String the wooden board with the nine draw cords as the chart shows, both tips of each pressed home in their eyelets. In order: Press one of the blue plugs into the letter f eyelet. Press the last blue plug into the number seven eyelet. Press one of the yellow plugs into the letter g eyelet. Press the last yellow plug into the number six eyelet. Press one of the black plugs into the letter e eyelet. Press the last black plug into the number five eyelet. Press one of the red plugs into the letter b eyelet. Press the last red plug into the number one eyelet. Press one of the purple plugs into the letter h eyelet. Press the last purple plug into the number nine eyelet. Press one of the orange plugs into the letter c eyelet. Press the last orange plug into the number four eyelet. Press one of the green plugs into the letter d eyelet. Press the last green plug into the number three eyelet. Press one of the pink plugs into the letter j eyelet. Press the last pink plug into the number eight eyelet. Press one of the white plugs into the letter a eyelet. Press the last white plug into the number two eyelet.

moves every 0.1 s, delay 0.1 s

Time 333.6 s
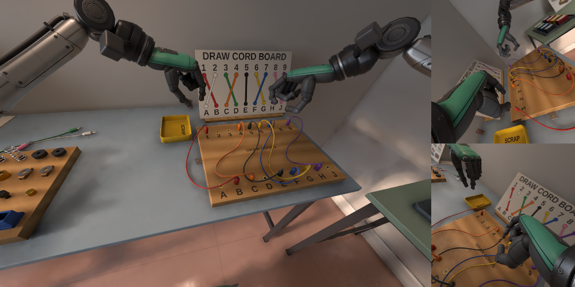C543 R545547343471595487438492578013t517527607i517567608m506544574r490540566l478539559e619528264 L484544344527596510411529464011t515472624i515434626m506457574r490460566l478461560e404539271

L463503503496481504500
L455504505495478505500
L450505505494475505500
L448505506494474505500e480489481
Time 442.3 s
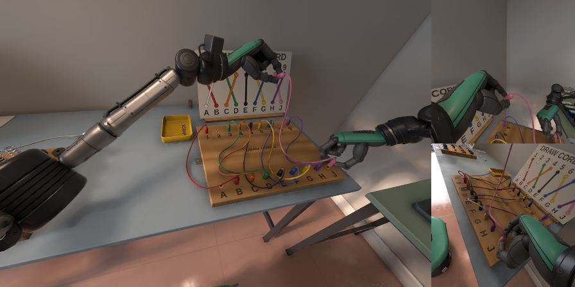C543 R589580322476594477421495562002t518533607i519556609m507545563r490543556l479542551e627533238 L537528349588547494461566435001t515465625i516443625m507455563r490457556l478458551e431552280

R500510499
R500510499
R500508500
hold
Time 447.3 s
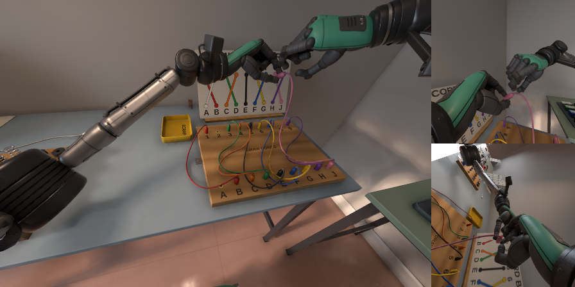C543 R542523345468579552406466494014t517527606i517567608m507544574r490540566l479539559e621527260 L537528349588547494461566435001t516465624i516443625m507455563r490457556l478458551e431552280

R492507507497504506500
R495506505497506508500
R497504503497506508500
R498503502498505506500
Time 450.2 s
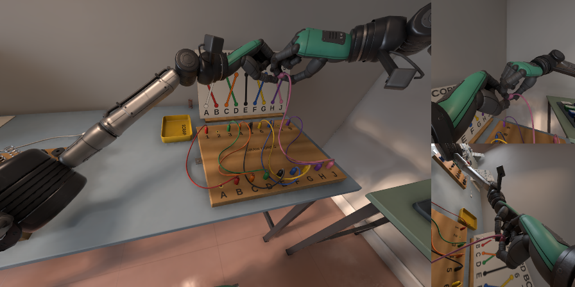C543 R538527348463578550412453507002t518534606i519557608m507544565r491541557l479541552e621528260 L537528349588547494461566435001t515466624i516443625m507455563r490457556l478458551e431552280

Rt500503498 Lt500501500i500499500
Lt500502500i500498500
Lt500502500i499498500
Lt500505500i499494500m500500502r500501501l500501501
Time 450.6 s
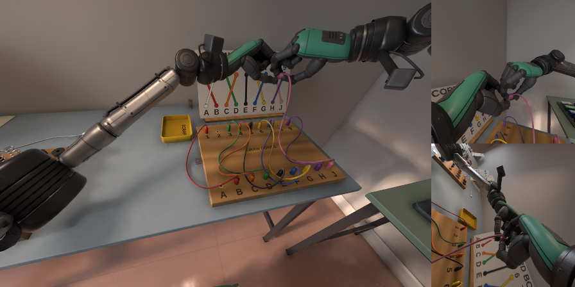C543 R538527348463578550412453507002t518534606i518557608m507545563r490542557l478542551e621528260 L537528349588547494461566435004t514468624i516441625m507455563r490457556l478458551e431552280

Li499494500r500501502
Lm500501507r500502506l501502505
Li500498500m500501504r500501504l501501504
Lt501500500m499501507r500503504l501502503
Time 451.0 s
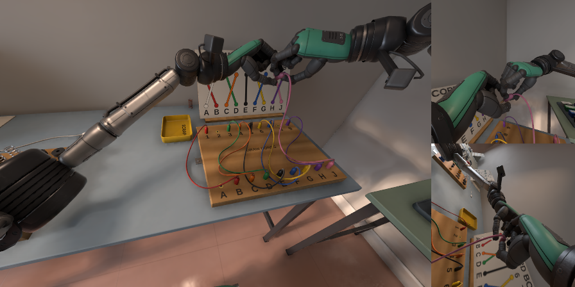C543 R538527348463578550412453507002t518534606i518557608m507545563r490542557l478542551e621528260 L537528349588547494461566435012t514472624i515435625m507456566r490458558l478460553e431552280

Lm499500505r500501505l500500504
Lm500500505
L500500500r500499503
L499502502m500500501
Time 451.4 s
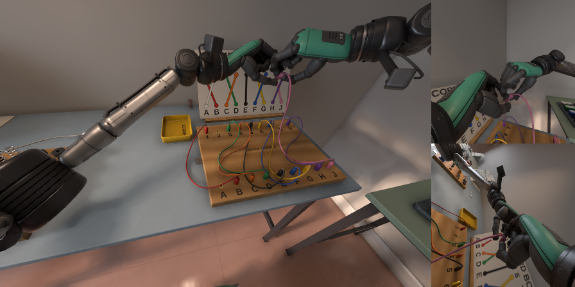C543 R538527348463578550412453507002t518534606i518557608m507545563r490542557l478542551e621528260 L537528349588547494461566435012t515472624i515434625m506457573r490460565l478461558e431552280

L497506507l501500501
L495509512
L491511515
L487509516
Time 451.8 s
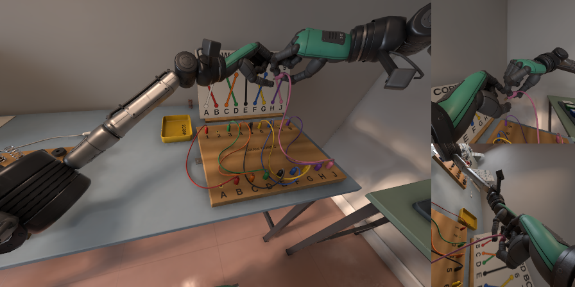C543 R538527348463578550412453507002t518534606i518557608m507545563r490542557l478542551e621528260 L536530352588547494461566435012t515472624i515434625m506457574r490460566l479461560e433553280

L486504513
L487500508
L492498503
hold
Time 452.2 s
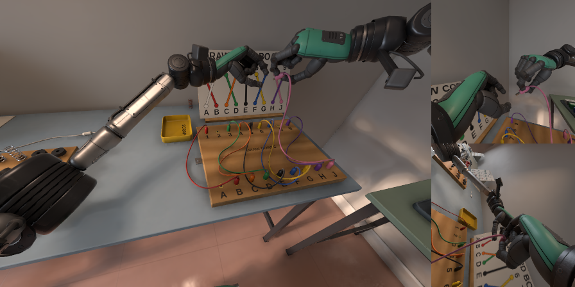C543 R538527348463578550412453507002t518534606i518557608m507545563r490542557l478542551e621528260 L530532357588547494461566436012t515472624i515434625m506457574r490460566l479461560e435554280

hold
hold
L495497500
R500500500 L488494500
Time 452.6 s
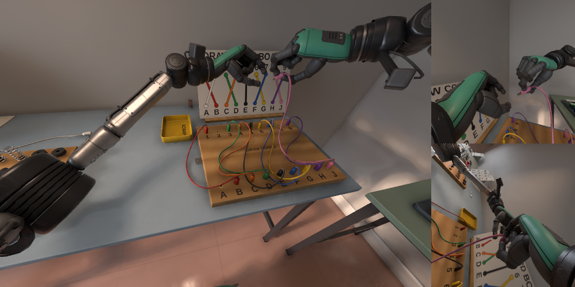C543 R538527348463578550412453507002t518534606i518557608m507545563r490542557l478542551e621528260 L530532358588547494461566435012t515472624i515434625m506457574r490460566l479461560e434554280

R502503502497501499500 L478493500500498501500
R505507506494502499500 L468494500499497503500
R510513511489504499500 L459498500497494505500e462491492
R515520515484506498500 L454503499495492507500
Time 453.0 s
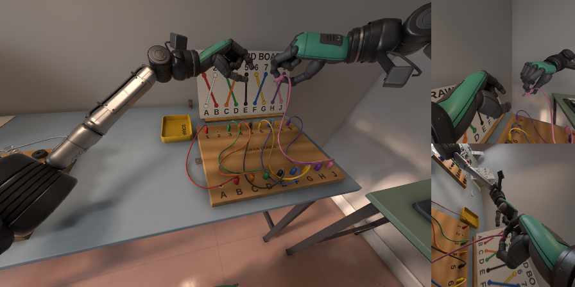C543 R539530350464581546412455512002t518534606i518557608m507545563r490542556l478542551e621528261 L518530358587549496461564433012t515472624i515434625m506457574r490460566l479461560e428553279

R519525518480507497500 L451508497494490509500
R521528521477508497500t499503498i501494496r500501500 L450512497494489510500
R521528522477509497500t499504498i501493496 L450513497493489511500
R522529522477509497500t499505497i501492495 L451513497493489511500
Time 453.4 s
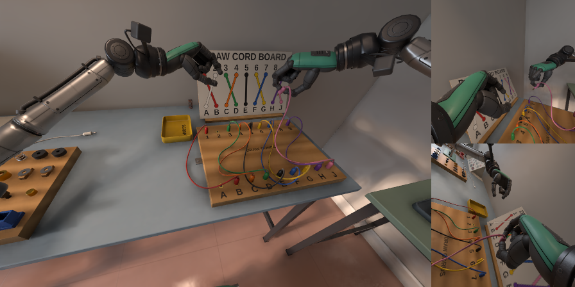C543 R548542358471593521413465534002t517534606i518557608m507545563r490542556l478542551e617528268 L497535357579561505465552422012t515472624i515434625m506457574r490460566l479461560e408548272

R522530522477509497500t500506497i502491495r500501499 L451512497494488511500e468483479
R522530522478508497500t500507496i502490494 L450513498493488511500e471483478
R521529521479508497500t500508496e477497528 L450512498493489510500e476485479
R519529520481507497500 L451512498494489510500
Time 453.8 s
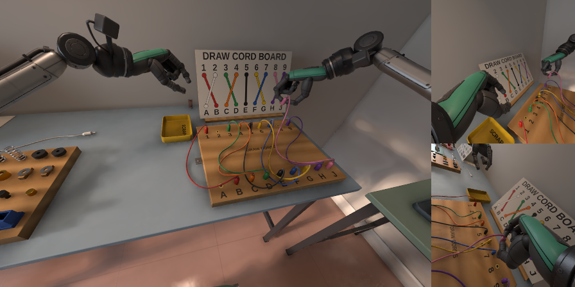C543 R558555366476597491417484553002t517534606i518557608m507545563r490543556l478542551e610529279 L474541357567573512473539412012t515472624i515434625m506457574r490460566l479461560e394542263

R516528517485506497500i502489493 L451513498494489511500
R514529514490504498500 L451513498493488511500
R511527511495502498500 L451513498493488511500
R508524509 L451513498493488511500
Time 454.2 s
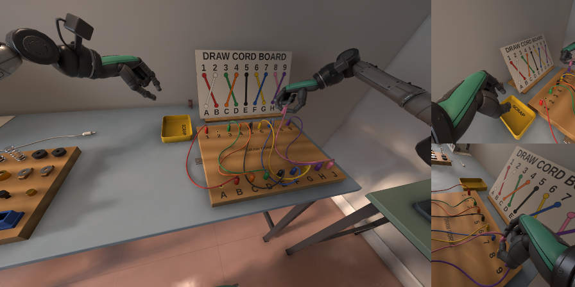C543 R565568373477594473421498561002t516534606i518557608m507545563r490543556l478542551e599530290 L452547356553584515485526405012t515472624i515434625m506457574r490460566l479461560e386538254

R505518506 L451513498493488511500e491490487
R503512504 L451513498494488511500e492490488
R502506502 L451512498494489511500e494493490
L451514499493489510500e496495493
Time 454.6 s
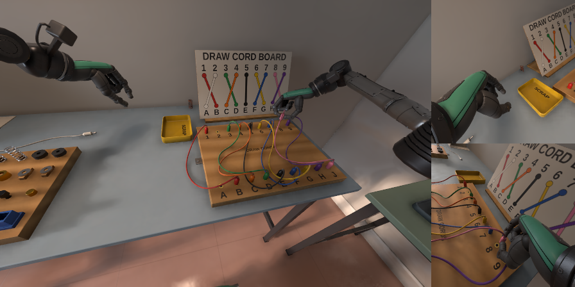C543 R567575376478594473421499562002t516534606i518557608m507545563r490543556l478542551e594533293 L430553355536592514499516401012t515472624i515434625m506457574r490460566l479461560e382534248

L451514499493488510500
L451514499493488511500
L451513499494488511500
L451513499494488511500
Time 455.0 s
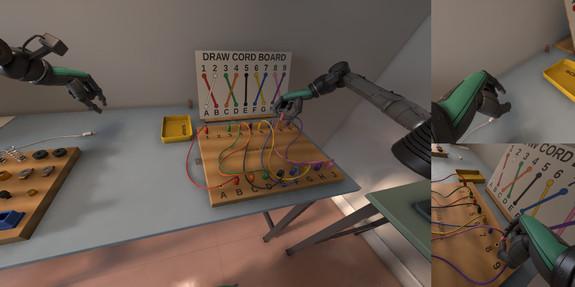C543 R567575376478594473421499561002t516534606i518557608m507545563r490543556l478542551e594533293 L407560354519598509515506401012t515472624i515434625m506457574r490460566l479461560e380533245

L453515499494488510500
L457516499494489510500
L466517499495492508500e501498503
L476516500497495506500
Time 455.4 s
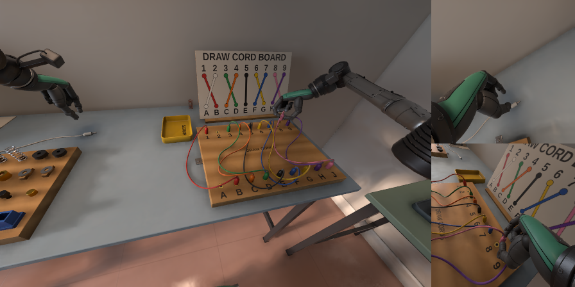C543 R567575376478594473421499561002t516534606i518557608m507545563r490543556l478542551e594533293 L387567353504600502531501405012t515472624i515434625m506457574r490460566l479461560e380533246

L487513500499497503500
L496509500
hold
hold
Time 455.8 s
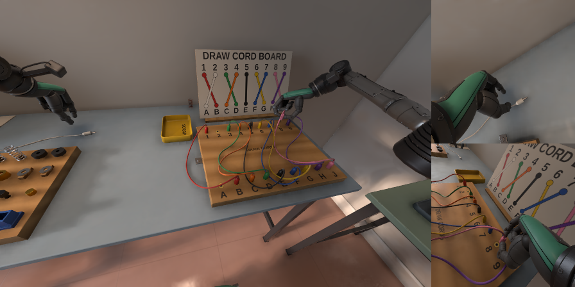C543 R567575376478594473421499562002t516534606i518557608m507545563r490543556l478542551e594533293 L382572353501600500534500406012t515472624i515434625m506457574r490460566l479461560e380533246

L501500500
R500500500
Rt501508496
R499501499500500501500t501509496i502488493
R498502497501500502500
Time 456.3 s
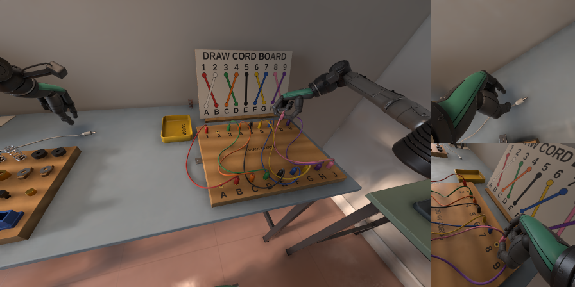C543 R567575376478594473421499561002t517534606i518557608m507545563r490543556l478542551e594533293 L382572353501600500534500406012t515472624i515434625m506457574r490460566l479461560e380533246

R498502496501500502500t501509495
R499502496501500503500
R499503498
R500504499
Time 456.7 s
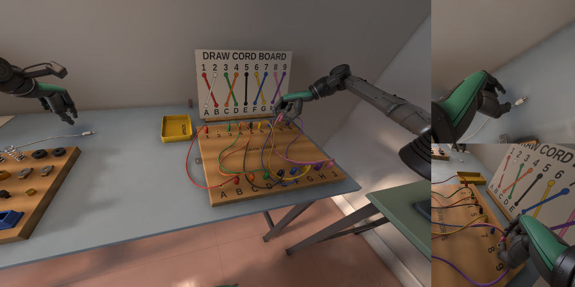C543 R566576374475593474421495561002t517534606i518557609m507545563r490543556l478542551e597534291 L382572353501600500534500406012t515472624i515434625m506457574r490460566l479461560e380533246

R500504500
R500504499
R500504499t502511494
R500504500
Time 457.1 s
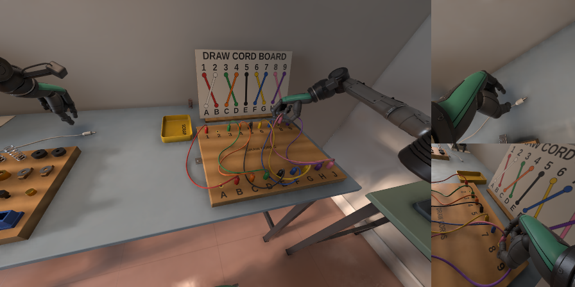C543 R566578374474593474421495561002t517534606i518557609m507545563r490543556l478542551e597535291 L382572353501600500534500406012t515472624i515434625m506457574r490460566l479461560e380533246

R500503500
R500502500
R500502500
hold
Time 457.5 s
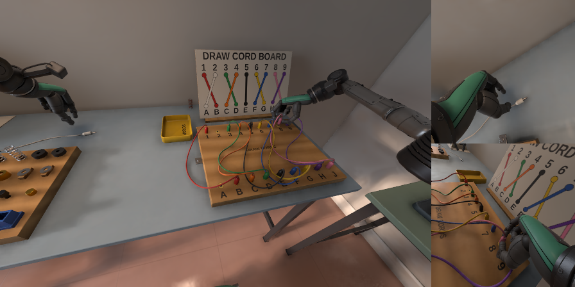C543 R566579374474593474421495561002t517534606i518557609m507545563r490543556l478542551e597535291 L382572353501600501534500406012t515472624i515434625m506457574r490460566l479461560e380533246

hold
R500502499t502514493i503486491
R500504499t503520488i505481486
R500507500t503521488i505480486
R500509500
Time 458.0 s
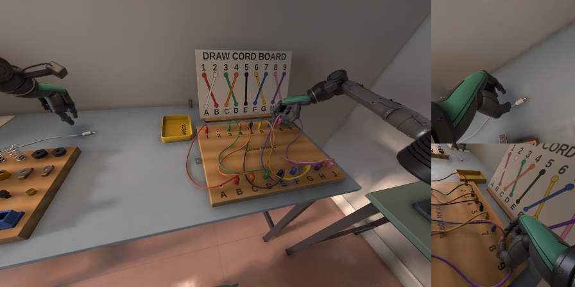C543 R566580374474593475421495561002t518534606i518557608m507545563r490543556l478542551e597536291 L382572353501600501534500406012t515472624i515434625m506457574r490460566l479461560e380533246

R500510500
R500511500
R500511500
R500508500 L500500501
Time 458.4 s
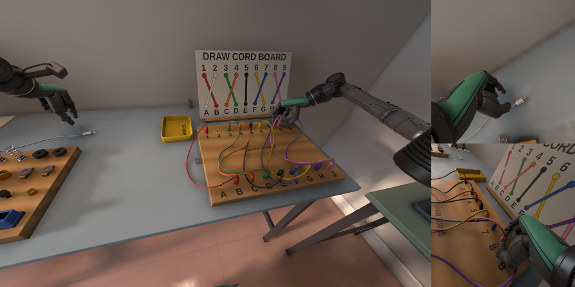C543 R566582375474593475421495561002t518534606i518557608m507545563r490543556l478542551e596537292 L382572353501600501534500406012t515472624i515434625m506457574r490460566l479461560e380533246

hold
hold
hold
R500506500t501519489i504482488m500500501r500500501 L504507501
R500504500t500510495i502493494m500499505r500499502l501499503 L507515502499499500500
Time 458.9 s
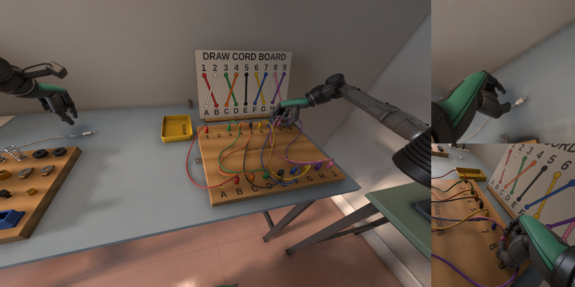C543 R566582375474593475421495561002t518534606i518557608m507545563r490543556l478542551e596537292 L382572353501600501534500406012t515472624i515434625m506457574r490460566l479461560e380533246

R500503500t499498500i499505499m500499508r500499505l501497505 L510523503
R500501500t499493502i499510500m499501507r500498505l500498504 L512526503500499500500
R500499500t499492503i498511501m499500506 L509524502
R500497500500501500500t499494501i499506501m500500502r500500502l500500502 L504518501
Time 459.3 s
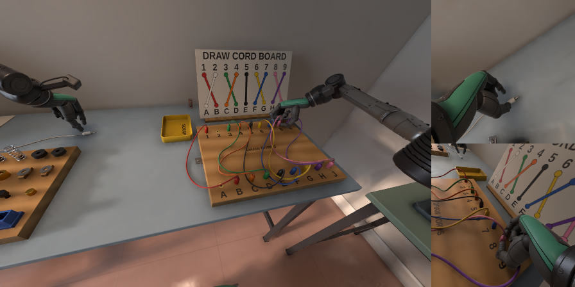C543 R566583374474593474421495561006t518532606i518562607m506544570r490541561l479539555e596537291 L386581354501600500535499406012t515472624i515434625m506457574r490460566l479461560e381536247

R501495501t500498499m500500501r500500502 L501512499
R503494503500502500500m500499501r500500502 L501507499
R505489506500505500500t500501499r500500502l501500502e500492501 L500504500
R507483509500508500500r500500502
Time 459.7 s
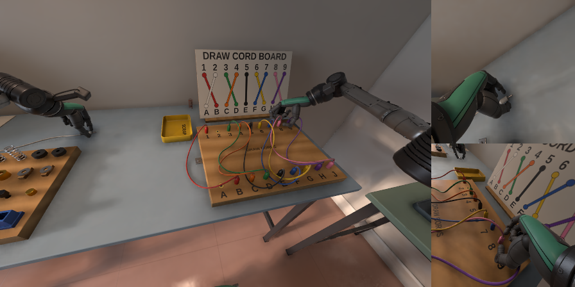C543 R567581375474593475422495563015t517526607i517568608m506544573r490541563l478539557e596536292 L387587354501600500535500406012t515472624i515434625m506457574r490460566l479461560e381538247

R509479510500510500500
R508479510500510500500r500499501l500500501 Lt500499500
R506482508501508500500r500499501
R504488505500505500500
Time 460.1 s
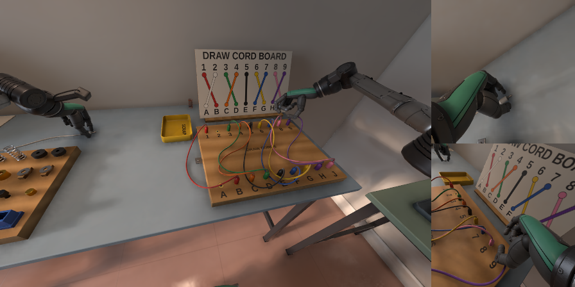C543 R570573379471593478431495573014t517527606i517568608m506543574r490541565l479539559e597532291 L387587354501600500535500406012t515473624i515434625m506457574r490460566l479461560e381538247

R502494502500503500500
R500498501
hold
Lt500496500i500503500
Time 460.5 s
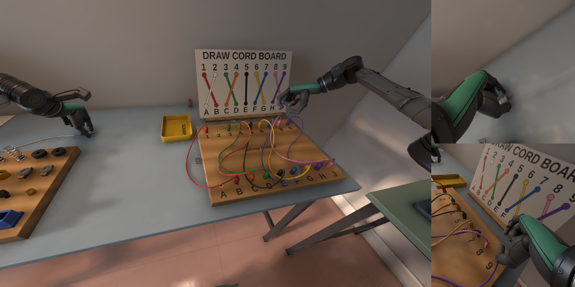C543 R571570381470593480435495576013t517527606i517568608m506543574r490540566l479539560e597531291 L387587354501600500535500406012t515473624i515434625m506457574r490460566l479461560e381538247

Lt500495500i500505500
Lt500494500i500505500
Lt500494500i501505500
Lt500494500i501505500
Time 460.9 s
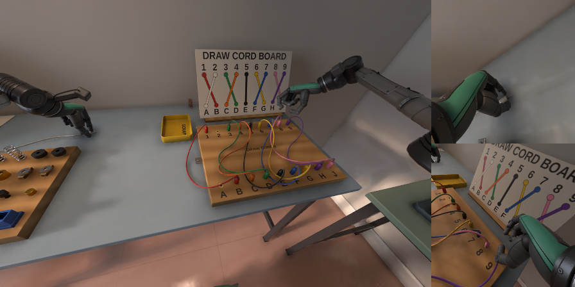C543 R571570381470593480435495576013t517527606i517568608m506543574r490540566l479539560e597531291 L387586354501600500535500406006t515469625i515439626m506457574r490460566l479461560e381538247

Lt500494500i501505500
Lt500498499i500503500
Lt500493498i500505498m500500499l500500499
Lt501489496i501509496m500500497r500500497l500500497
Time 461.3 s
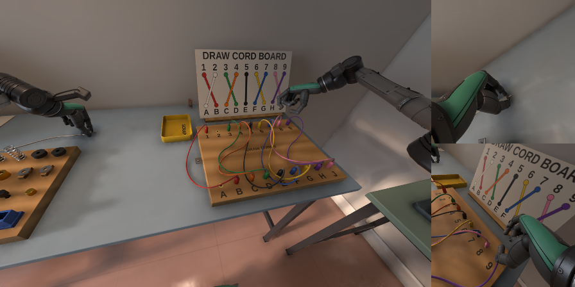C543 R571570381470593480435495576013t517527606i517568608m506543574r490540566l479539560e597531291 L387586354501600500535500406002t515467625i516442626m506457574r490460566l479461560e381538247

Lt501486496i502511496
Lm500500497r500500497l501500497
Li502511496m500500497r500500497
Lm500500497l501499498
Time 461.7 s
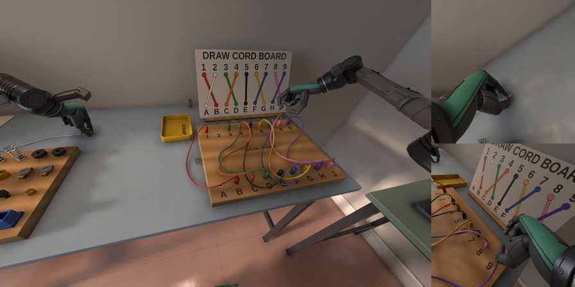C543 R571570381470593480435495576013t517527606i517568608m506543574r490540566l479539560e597531291 L387586354501600500535500406001t515465625i516443625m506457571r490460563l479461557e381538247

Lm500500497r500500497l500500498
hold
R499499499 Lm500500497r500499497l500500498
R497495496502498500500 L500498499
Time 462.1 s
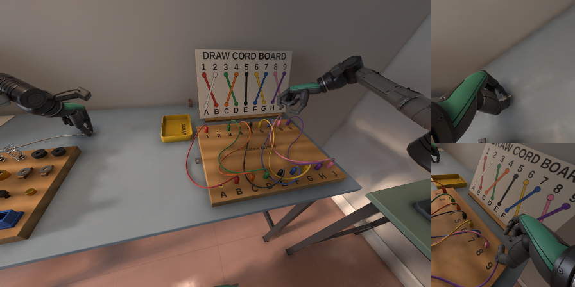C543 R571570381470593480435495576013t517527606i517568608m506543574r490540566l479539560e597531291 L387586354501600500535500406001t515465625i516443625m506456567r490460559l479460554e381538247

R494490492505496500500 L500493500m500500497r500499498l500499498
R489482485509492499500 L500485501501500501500e500492500
R484474477513489499500 L501478503503500501500t502488496m500499498r499499499l500499499
R481467472516487500500 L503472507505501502500
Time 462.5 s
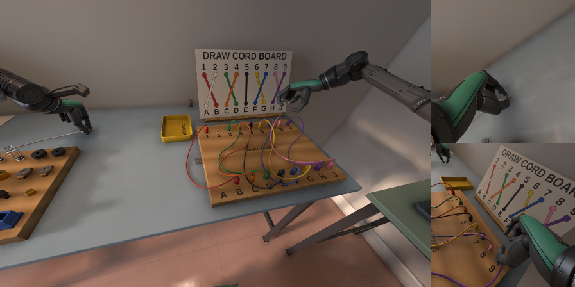C543 R567564376472595487429489569013t517527606i517568608m506543574r490540566l479539560e603531286 L387583355500600501535501406001t515465625i516443625m507456564r490459557l479459552e381537247

R479465469518486500500 L506470511507502503500
R477464469518485500500 L511467515510503503500r500499499l500499499
R477464468518485499500 L516468517512504504500
R477463468518485499500 L523467516513505504500
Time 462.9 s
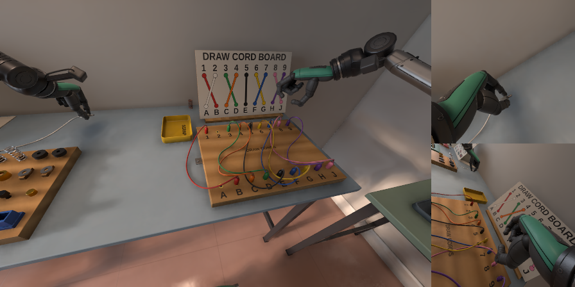C543 R558550364474596508416474548013t517527606i517568608m506543574r490540566l479539560e613529274 L390570361496599513532514406001t515465625i516443625m507455563r490458556l478458551e382534248

R478463468518484500500 L529465514513505503500
R478463468518484500500 L534465512513505503500e503493505
R478464469518484500500 L537467511513505503500e504492507
R478464469517485500500 L538466511514505503500
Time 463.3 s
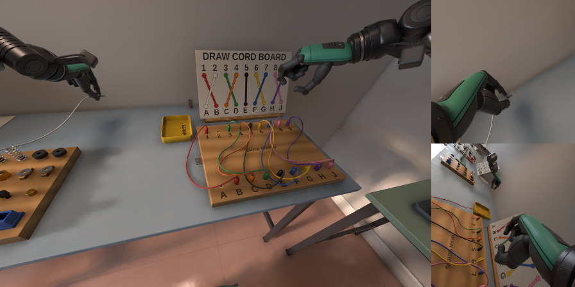C543 R548533350472592528408466519013t517527606i517568608m506543574r490540566l479539560e618528266 L403554368493594533523533409001t515465625i516443625m507455563r490457556l478458551e383532250

R478465469517485499500 L538467512513505503500
R480467472516486499500e503493495 L539468511512505503500
R483472476514488500500 L540471510511506502500
R488479482510491500500 L543476508509506501500
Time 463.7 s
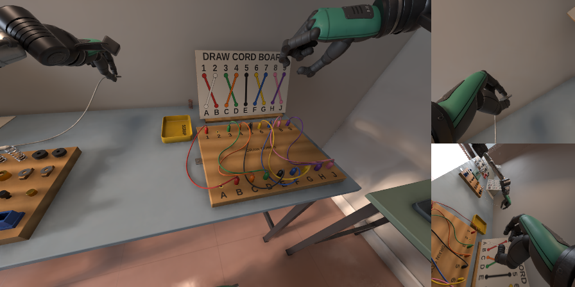C543 R539519338465583544406466490013t517527606i517568608m506543574r490540566l479539560e620527263 L420540374492586550515551415001t515465625i516443625m507455563r490457556l478458551e386530255

R492488488506494500500 L546485507506506501500
R496494495503497500500 L549490505503507501500e516496518
R499498499 L551494503501507500500e517494518
L552494502501507500500e520495519
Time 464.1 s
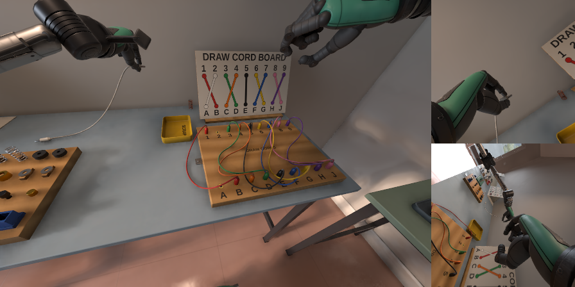C543 R536514334462579548407468481013t517527606i517568608m506543574r490540566l479539560e620526262 L441534377496582557506557418001t515465625i516443625m507455563r490457556l478458551e392528262

L552494502501507500500e522496519
L552494502500507500500e525496519
L551496502500507500500e526496518
L548496500500507500500e523496514
